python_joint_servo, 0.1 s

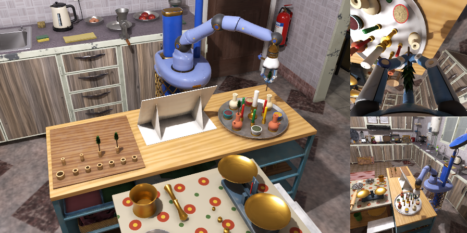R joints -26 46 23 60 -20 76 -27, 533 357 209, 5 -1 -100, 26 97 0, 1, tips 0 -8 146, 7 4 146, -7 4 147. Torso joints 590. Base. Camera 1941 -704 1176, -76 26 -59, 33 95 0
arm.servo_j([-0.462, 0.807, 0.405, 1.042, -0.342, 1.319, -0.479])
arm.gripper.move(0.001)
arm.move_thumb(0.000, -0.008, 0.146)
arm.move_index(0.007, 0.004, 0.146)
arm.move_middle(-0.007, 0.004, 0.147)
torso.move(0.590)
base.move(0.000, 0.000, 0.000)

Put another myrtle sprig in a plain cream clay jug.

arm.servo_j([-0.505, 0.877, 0.395, 0.967, -0.355, 1.315, -0.461])
arm.gripper.move(0.000)
arm.move_thumb(0.000, 0.000, 0.142)
arm.move_index(-0.002, -0.002, 0.141)
arm.move_middle(0.004, -0.004, 0.140)
